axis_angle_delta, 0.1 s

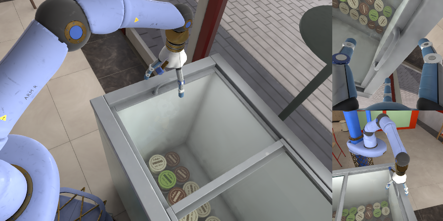R 583 -304 906, 0 0 -100, 71 71 0, 142, tips 0 -82 146, 70 41 147, -71 41 147. Camera 9 -366 1548, 56 5 -83, 25 -96 11

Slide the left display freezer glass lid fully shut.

position: 0.2 0.1 1.1; rotation: -0.10 0.39 0.92 0.1; thumb: 0.0 0.0 0.1; index: 0.0 0.0 0.0; middle: -0.1 0.1 -0.1
